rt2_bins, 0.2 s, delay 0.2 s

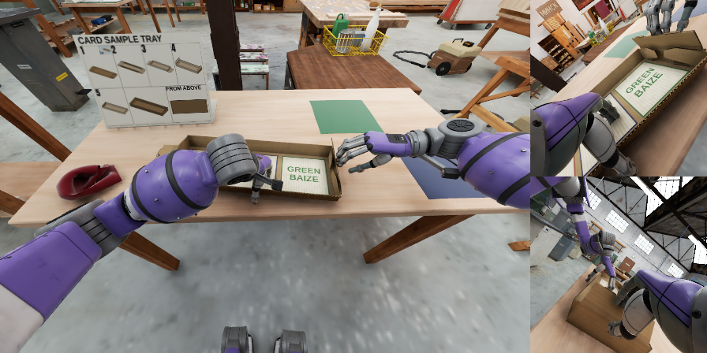R 500 -207 916, 4 57 -82, 7 82 57, 32, tips 15 23 124, 21 70 126, 4 70 125, -13 71 122. L 462 27 859, -4 1 -100, -96 27 4, 80, tips 15 1 124, 21 -94 125, 4 -94 125, -13 -95 122. Base. Camera 170 3 1274, 62 3 -78, 4 -100 0

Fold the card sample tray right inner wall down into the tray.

0 128 131 126 128 128 128 167 128 128 128 128 128 128 128 128 128 128 128 128 128 128 128 128 128 128 37 128 128 128 128 128 128 128 128 128 128 128 128 128 128 128
